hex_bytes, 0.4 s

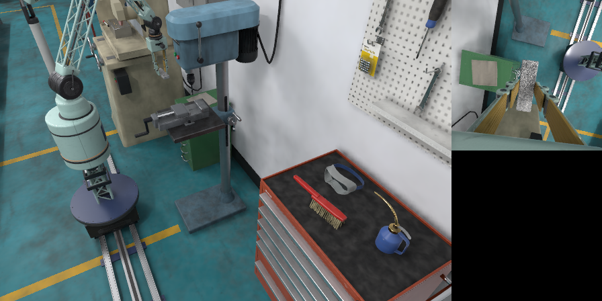R -478 1006 2084, 1 100 2, -84 2 -54, 43. Base. Camera 1405, -2 65 76, 100 2 0

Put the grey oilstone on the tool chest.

A6BADF64080B7FD853CF4800800800
